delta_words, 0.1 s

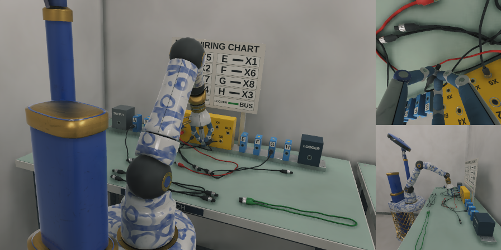R 89 459 1211, 20 96 19, -5 -18 98, 7, tips 0 -17 145, 0 5 145, -11 6 143. Base. Camera 545, 2 31 95, 100 -6 0

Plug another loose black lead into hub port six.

R right 6 down 1 near 6 tipnear 6 ccw 17 tipright 3 close 7t500513493i485486487m512493493 B500500500
